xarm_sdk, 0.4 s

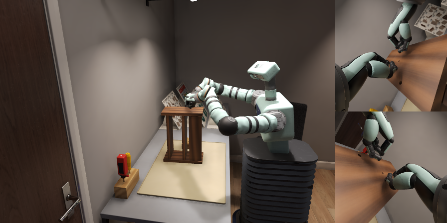R 560 8 360, 29 16 -94, 81 48 33, 0, tips 29 54 86, 17 35 53, 4 34 54. L 543 95 366, 29 -16 -94, -83 46 -33, 0, tips 29 -54 86, 17 -35 53, 5 -33 53. Base. Camera 356 1521 821, 21 -93 -31, -98 -21 -4
right.set_servo_cartesian([559.5, 7.7, 360.3, 160.8, 0.4, 120.8])
right.set_gripper_position(0)
right.move_thumb(29.0, 54.2, 86.4)
right.move_index(17.1, 35.1, 53.5)
right.move_middle(4.4, 34.2, 53.8)
left.set_servo_cartesian([543.3, 95.1, 365.9, -160.7, 0.2, -118.8])
left.set_gripper_position(0)
left.move_thumb(28.9, -53.8, 85.7)
left.move_index(16.8, -35.1, 53.3)
left.move_middle(4.6, -33.5, 53.4)
base.move(0.0, 0.0, 0.0)

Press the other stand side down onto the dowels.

right.set_servo_cartesian([558.6, 8.1, 339.0, 161.3, 0.2, 120.8])
right.move_thumb(28.9, 55.1, 85.8)
right.move_index(17.1, 35.7, 53.6)
right.move_middle(4.4, 34.2, 53.7)
left.set_servo_cartesian([491.9, 95.2, 356.3, -161.3, 0.0, -118.9])
left.move_thumb(28.9, -54.5, 85.0)
left.move_index(17.4, -35.4, 53.9)
left.move_middle(4.6, -33.5, 53.3)
